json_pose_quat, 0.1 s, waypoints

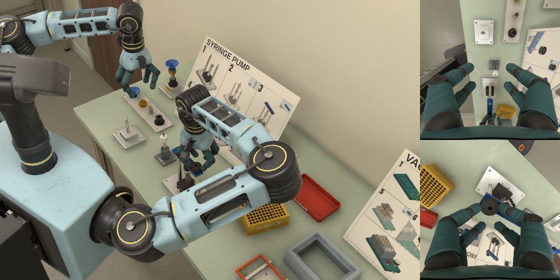R 422 -116 165, 9 2 -100, -26 97 -1, 24, tips 19 -20 131, 19 20 131, -19 15 130, -19 -15 130. L 496 150 252, 0 1 -100, 94 -33 0, 51, tips 19 34 131, 19 -34 131, -19 -34 131, -19 34 131. Base. Camera -255 -612 1069, 59 40 -70, 56 -83 0
{"right": {"position": [0.422, -0.116, 0.165], "rotation": [0.044, -0.132, 0.990, 0.003], "gripper": 0.024, "thumb": [0.019, -0.020, 0.131], "index": [0.019, 0.020, 0.131], "middle": [-0.019, 0.015, 0.130], "ring": [-0.019, -0.015, 0.130]}, "left": {"position": [0.496, 0.150, 0.252], "rotation": [0.003, -0.815, -0.580, -0.001], "gripper": 0.051, "thumb": [0.019, 0.034, 0.131], "index": [0.019, -0.034, 0.131], "middle": [-0.019, -0.034, 0.131], "ring": [-0.019, 0.034, 0.131]}, "base": [0.000, 0.000, 0.000]}

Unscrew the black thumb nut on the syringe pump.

{"right": {"position": [0.416, -0.107, 0.165], "rotation": [0.041, -0.408, 0.912, 0.015], "gripper": 0.007, "thumb": [0.019, -0.004, 0.124], "index": [0.019, -0.004, 0.120], "middle": [-0.019, -0.006, 0.120], "ring": [-0.019, 0.006, 0.120]}, "left": {"position": [0.496, 0.149, 0.253], "gripper": 0.052}}
